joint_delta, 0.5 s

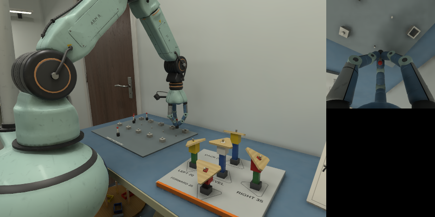R joints -4 37 103 -1 36 5, 501 34 67, 0 0 -100, 100 0 0, 2, tips 0 -10 147, 8 5 146, -8 4 146. Torso joints 322. Base. Camera -153 -591 348, 66 72 -23, 73 -68 -4

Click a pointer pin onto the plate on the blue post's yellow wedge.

R594471471483618397498t500503499i493497496m507497496
